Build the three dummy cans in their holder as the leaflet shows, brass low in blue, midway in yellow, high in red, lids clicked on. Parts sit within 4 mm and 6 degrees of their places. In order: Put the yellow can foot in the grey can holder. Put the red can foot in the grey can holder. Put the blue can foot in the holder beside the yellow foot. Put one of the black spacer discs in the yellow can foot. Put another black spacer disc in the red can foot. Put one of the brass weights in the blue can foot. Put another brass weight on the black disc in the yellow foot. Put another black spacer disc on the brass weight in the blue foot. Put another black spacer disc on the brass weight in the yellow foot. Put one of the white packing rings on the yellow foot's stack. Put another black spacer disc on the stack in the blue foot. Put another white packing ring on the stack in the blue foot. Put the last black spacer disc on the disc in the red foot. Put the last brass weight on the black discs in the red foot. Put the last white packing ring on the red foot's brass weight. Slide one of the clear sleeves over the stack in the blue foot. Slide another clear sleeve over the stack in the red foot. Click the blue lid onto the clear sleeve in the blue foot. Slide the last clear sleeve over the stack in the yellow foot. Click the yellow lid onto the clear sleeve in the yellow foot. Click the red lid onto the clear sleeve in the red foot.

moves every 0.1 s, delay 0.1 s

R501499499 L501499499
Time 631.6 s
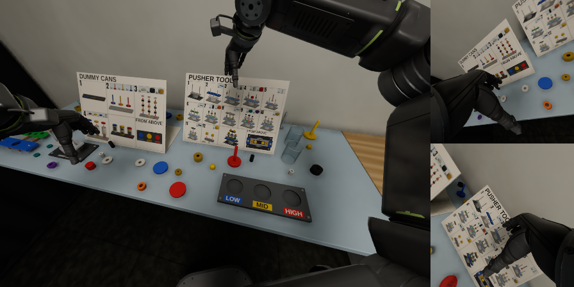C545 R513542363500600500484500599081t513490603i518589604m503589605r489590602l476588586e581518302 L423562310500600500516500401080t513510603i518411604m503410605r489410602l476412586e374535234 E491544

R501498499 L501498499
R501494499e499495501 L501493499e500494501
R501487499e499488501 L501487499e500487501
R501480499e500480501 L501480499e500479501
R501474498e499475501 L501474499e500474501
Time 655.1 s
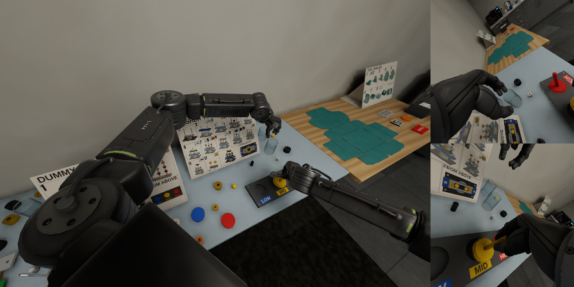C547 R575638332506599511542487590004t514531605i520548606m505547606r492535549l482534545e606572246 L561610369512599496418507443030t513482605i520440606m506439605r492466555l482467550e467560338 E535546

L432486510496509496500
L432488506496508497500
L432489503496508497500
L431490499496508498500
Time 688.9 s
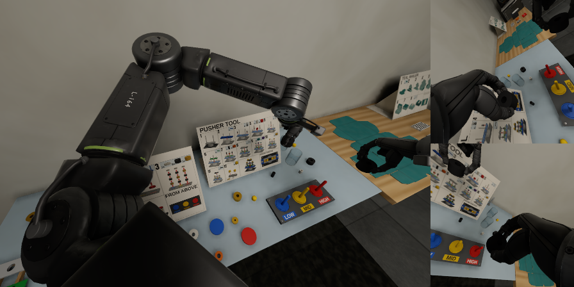C546 R611585309500600500501500600032t513517604i520561605m505560605r492536547l482535543e622546212 L562585334501600500426500432031t513485604i520442605m506441605r492464547l482465542e471528334 E535546

hold
hold
hold
hold
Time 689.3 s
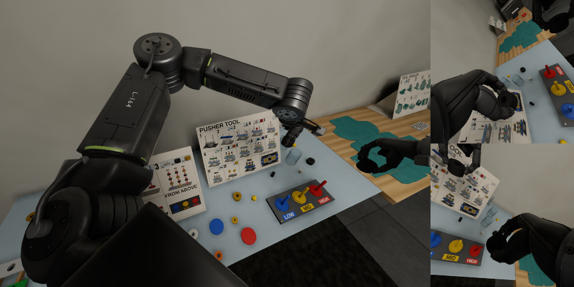C546 R611586309500600500501500600032t513517604i520561605m505560605r492536547l482535543e621546212 L562585334500600500426500432031t513485605i520442605m506441605r492464547l482465542e470528334 E535546

hold
hold
hold
L503503497500501500500
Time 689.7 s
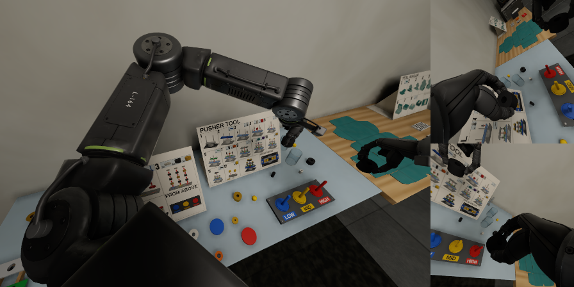C546 R611585309500600500501500600032t513517604i520561605m505560605r492536547l482535543e622546212 L562585334500600500426500432031t513485605i520442605m506441605r492464547l482465542e471528334 E535546

L508509495500503500500
L517521490500506500500
L525531487500509500500
L533541483500511500500
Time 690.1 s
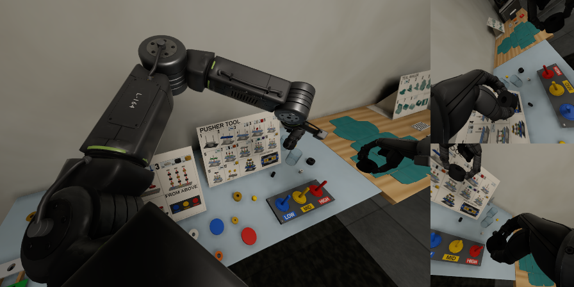C546 R611585309500600500501500600032t513517604i520561605m505560605r492536547l482535543e622546212 L565588333500600500424500435031t513485605i520442605m506441605r492464547l482465542e474530334 E535546

L537547481500512499500e540527495
L538550480500513499500
L538551480501513499500
L537551480501513499500
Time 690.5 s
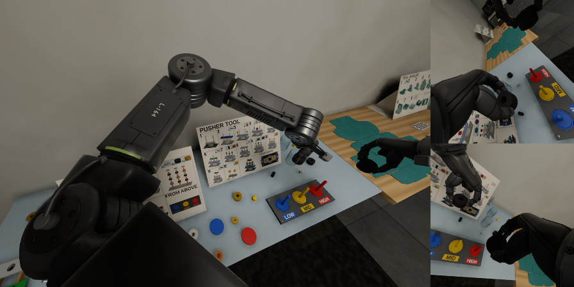C546 R611585309500600500501500600032t513517604i520561605m505560605r492536547l482535543e621546212 L577603327499600499416499446031t513485605i520442605m506441605r492464547l482465542e486539332 E535546

L537552480500513499500
L534551482500513499500e536536482
L530547484500511499500
L521537488501508499500
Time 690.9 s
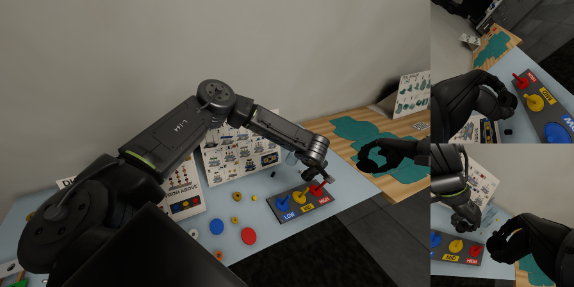C546 R611585309500600500501500600032t513517604i520561605m505560605r492536547l482535543e621546212 L590621321499600500409499459031t513485605i520442605m506441605r492464547l482465542e500551328 E535546

L512526492
L505515496
hold
L499501500500500499500
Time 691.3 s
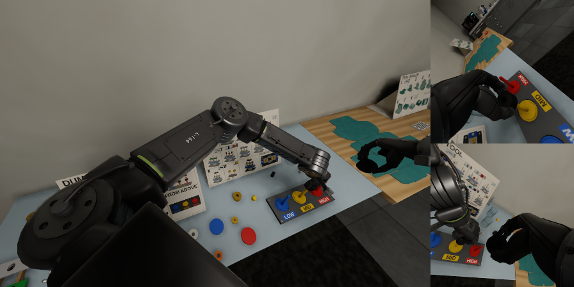C546 R610585309500600500501500600032t513517604i520561605m505560605r492536547l482535543e621546212 L596632317499600500406499466031t513485605i520442605m506441605r492464547l482465542e506559323 E535546

hold
Rt500510498
hold
L498500500
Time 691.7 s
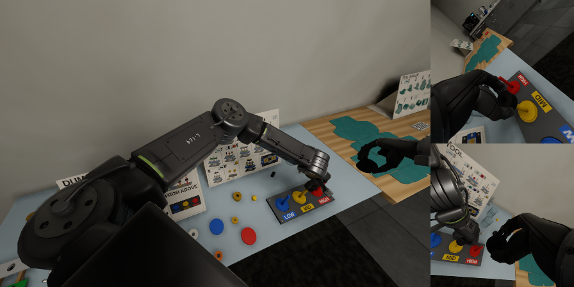C546 R611585309500600500501500600032t513516604i520561605m505560605r492536547l482535543e621546212 L597633317500600500406500466031t513485605i520442605m506441605r492464547l482465542e506559323 E535546

L497502500
L496507500
L497512499
L498523499
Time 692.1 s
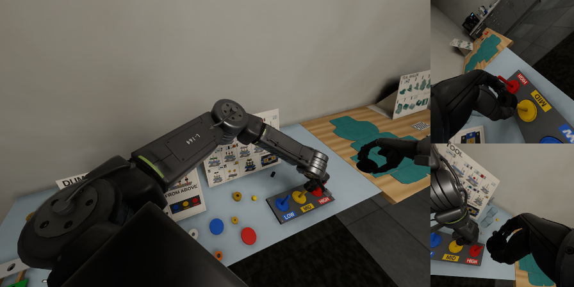C546 R611585309500600500501500600032t512516604i520561605m505560605r492536547l482535543e621546212 L596634318500600500406500466031t513485605i520442605m506441605r492464547l482465542e506560323 E535546

L498539499
L498548500e508532487
L498546499e508530486
L498534500e507524488
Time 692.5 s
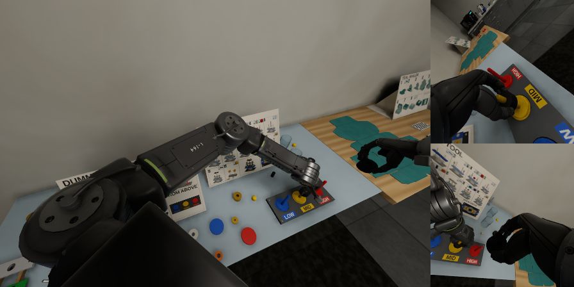C546 R611585309500600500501500600032t512516604i520561605m505560605r492536547l482535543e621546212 L596647318499600500406499466031t513485605i520442605m506441605r492464547l482465542e507568321 E535546

L498523499e501520492
L498513500
hold
hold
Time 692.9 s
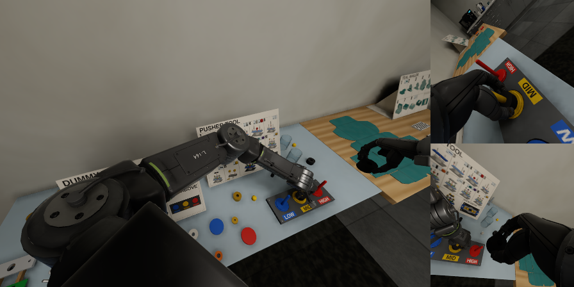C546 R611585309500600500501500600032t512516604i520561605m505560605r492536547l482535543e621546212 L596655318500600500406500466031t513485605i520442605m506441605r492464547l482465542e508575318 E535546

hold
Lt501488498i499505499m499506499
L498499499t500496500i500502500m500502500
L498498499t500501500i500499500m500499500
L498496499t500501500i500499500
L498492500t500501500i500498500m500498500
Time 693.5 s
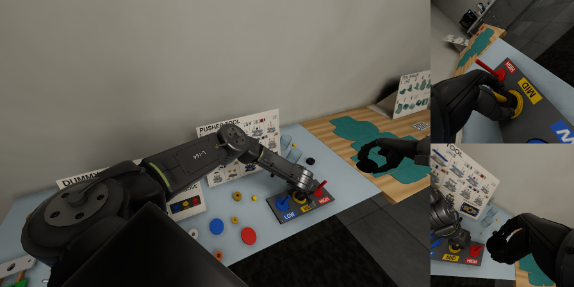C546 R611585309500600500501500600032t512516604i520561605m505560605r492536547l482535543e621546212 L596655317500600500406500466034t513486605i520441605m506439605r492464547l482465542e508575318 E535546

R498500500 L498484500t500502500i500498500m500498500
R499504502 L499470500t500505500i500493500m500494500r500501501l500501501
R501511505 L499457499t500507500i500490500m500491500r500502503l501502502
R504525510 L497445500t500505500i500491500m500492500r500501505l500501503e494464513
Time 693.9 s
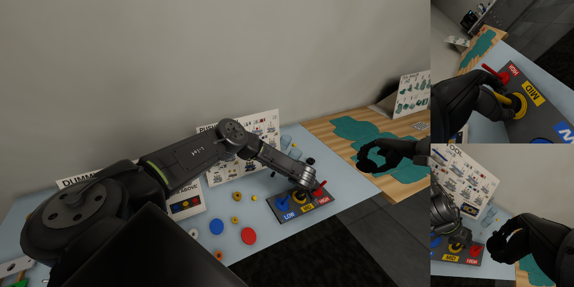C546 R611586310500600500501500600032t512516604i520561605m505560605r492536547l482535543e621546212 L596649318500600500406500466042t513490605i520435605m506435605r492465548l482465543e507572320 E535546

R506540515 L494440503r500501504l500501503
R508552519t502511498m499496499 L486440510499501500500m499498500l500501505
R509559522t502513498i500493498m499495499 L476444519498502500500r500500502
R509562523t502514497i500492498 L466450528497503499500r500500502e461467524
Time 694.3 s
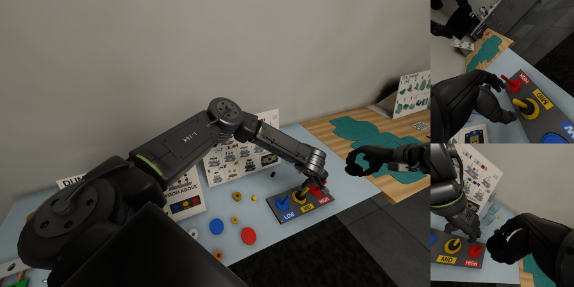C546 R614600315500600499501501600031t513517604i520561605m505560605r492536547l482535543e621551217 L594629320500600500406500466052t513494605i520429605m505429605r492466552l482467548e503560325 E535546

R509563523t502515497m500494499e491530529 L458456534497503499500
R508562520i499492498e489530528 L454461538497503499500r500500502
R507557517e488529526 L451466539496504499500
R505545512e489524520 L448471538496504499500t500499500
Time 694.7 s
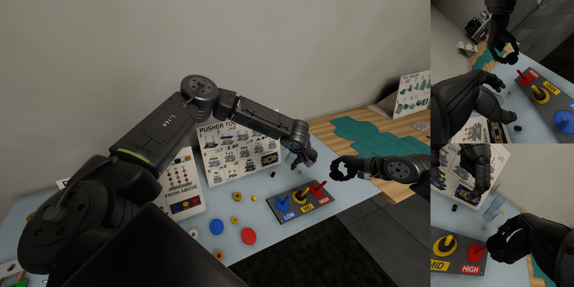C546 R617622323500600499500501600031t513517604i521561605m505560606r492536547l482535543e618561226 L581615331502600497405501470052t513494605i520428605m505428605r492466555l482467549e488549333 E535546

R503532507e492517514 L446474536496505498500
R501517503 L442477534496505498500
L440480531496505499500
L436484527496504499500
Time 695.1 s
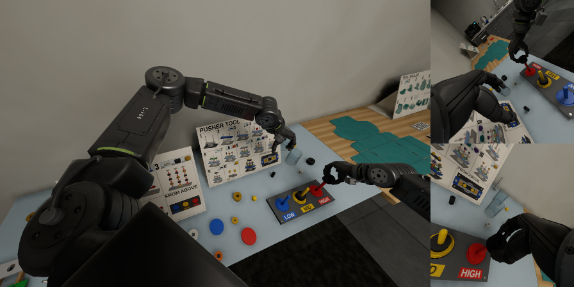C546 R619632325500600500500500600031t513517604i521561605m505560606r492536547l482535543e616567231 L562606343504600493403502475052t513493605i520428605m505428605r492466555l482467549e467545338 E535546

L435488523496504499500
L433492519496504499500
L432495516497504500500e441507488
L431497511497503500500
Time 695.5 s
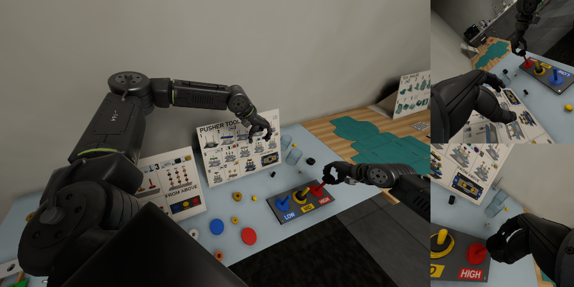C546 R619633326500600500501500600031t513517604i521561605m505560606r492536547l482535543e616567231 L541601351505599489402503479052t513493605i520428605m505428605r492466555l482467549e446548337 E535546

L430497507498503500500
Rt500514497 L430496503
L430496500
L430495496
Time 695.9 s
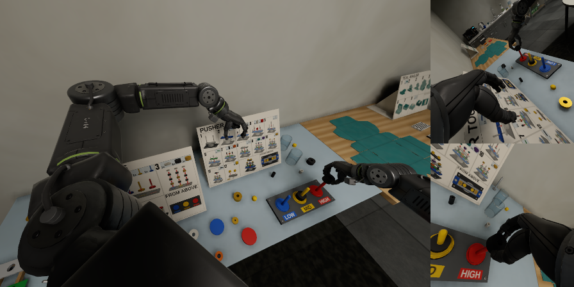C546 R619633326500600500501500600031t513517604i521561605m505560606r492536547l482535543e616567231 L517600354506599487402503482052t513493605i520428605m505428605r492466555l482467549e425550330 E535546

L431495492500500501500
L431494489501500502500
L431495487501499502500
L432500488502499502500
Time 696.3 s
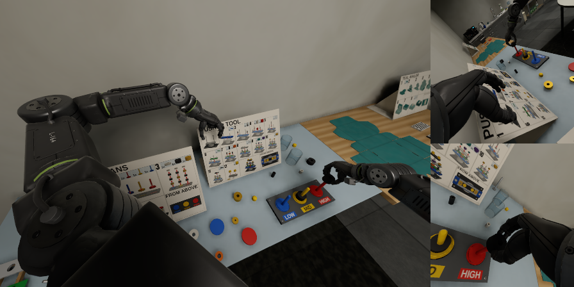C546 R619633326500600500501500600031t512517604i521561605m505560606r492536547l482535543e616567231 L494598352505599488402503482052t513493605i520428605m505428605r492466555l482467549e407553318 E535546

L433507491502498502500
L438519499503498502500e474511459
L445531506503498502500e482510469
L459543514503498502500e492507485
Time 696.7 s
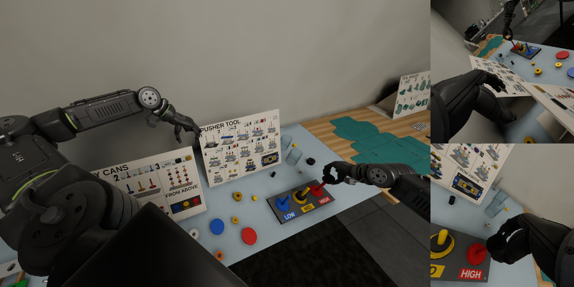C546 R619632326500600500501500600031t512517604i521561605m505560606r492536547l482535543e616567231 L472602350504600492402502480052t513493605i520428605m505428605r492466555l482467549e394556302 E535546

L471549519503497502500
L482551521503497503500
L488550520503497502500
L492549516504498502500
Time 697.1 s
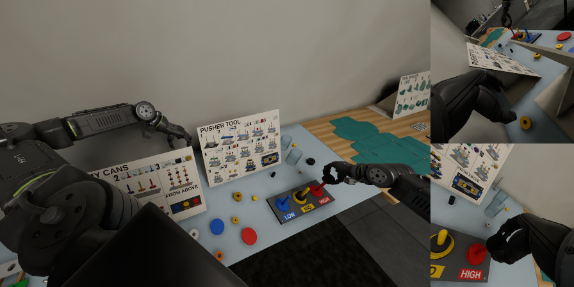C546 R619633326500600500501500600031t512517604i521561605m505560606r492536547l482535543e616567231 L462619357503600495403501477052t513493605i520428605m505428605r492466555l482467549e393558299 E535546

L493549514504498502500
L495549511
L496550509503498501500
L497550507
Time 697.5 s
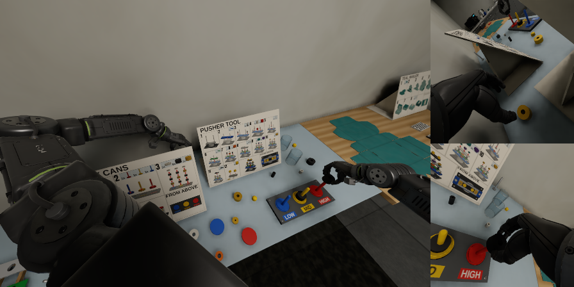C546 R619633326500600500501500600031t512517604i521561605m505560606r492536547l482535543e616567231 L460636362501600498403501476052t513493605i520428605m505428605r492466555l482467549e397558306 E535546

L497549504502499501500
L498540502502499501500
L499529500
L500516499
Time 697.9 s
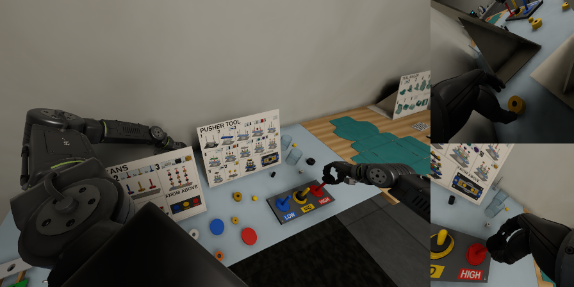C546 R619633326500600500501500600031t512517604i521561605m505560606r492536547l482535543e616567231 L459652364501600499403500474052t513493605i520428605m505428605r492466555l482467549e403559314 E535546

L500507498
Rt502514497i498492498m501494497
hold
hold
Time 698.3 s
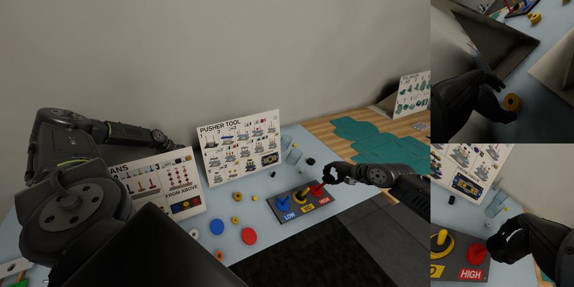C546 R619633326500600500501500600031t513517604i520561605m505560605r492536547l482535543e616567231 L459655364500600500403500474052t513493605i520428605m505428605r492466555l482467549e405560316 E535546

hold
hold
Rt501512498i499493499m500496499
R501499497t501510498i499494499 L502498498
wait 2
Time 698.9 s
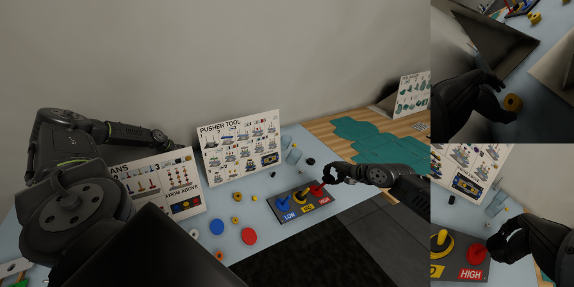C546 R619633326500600500501500600031t513517604i520561605m505560605r492536547l482535543e616567231 L459655364500600500403500474052t513493605i520428605m505428605r492466555l482467549e405560316 E535546

Rm500496499
hold
hold
R500503498
R500508498
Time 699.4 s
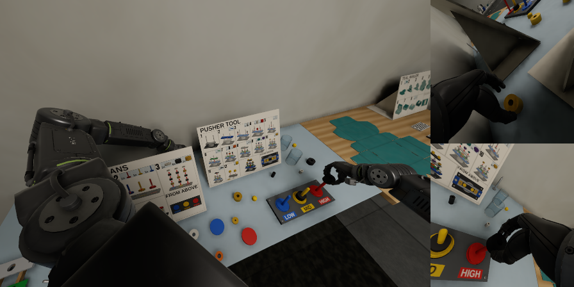C546 R619633325500600500501500600031t513517604i520561605m505560605r492536547l482535543e616567231 L459655364500600500403500474052t513493605i520428605m505428605r492466555l482467549e405560316 E535546

R499517498
R500525499
R500536499
R500543499
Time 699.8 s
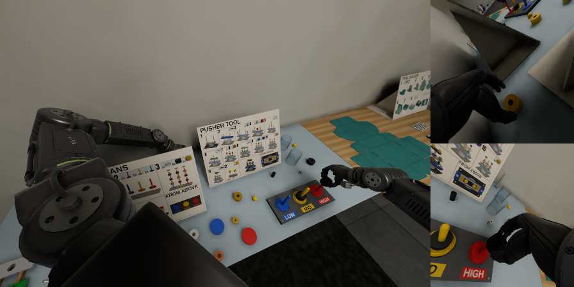C546 R619639325500600500500500600031t513517604i520561605m505560605r492536547l482535543e615570232 L459655364500600500403500474052t513493605i520428605m505428605r492466555l482467549e405560316 E535546

R500542498t501512498i499493499
R500535498t501513498i499492499m500495499
R500524498t501515497i499491498m500494498
R499515498
